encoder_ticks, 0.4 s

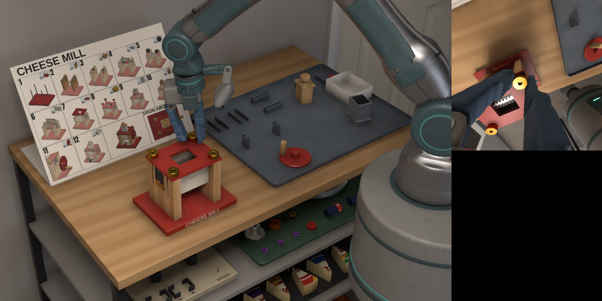R joints -36 36 99 -2 51 -105, 470 315 153, -7 -9 -99, -59 -80 11, 25. Torso joints 269. Base. Camera -759 1073 1165, 67 -45 -59, -56 -83 1
1633,2459,3175,2022,2626,848,25,269,0,0,2048

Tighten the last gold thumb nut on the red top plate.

1642,2461,3173,2067,2628,1140,0,269,0,0,2048
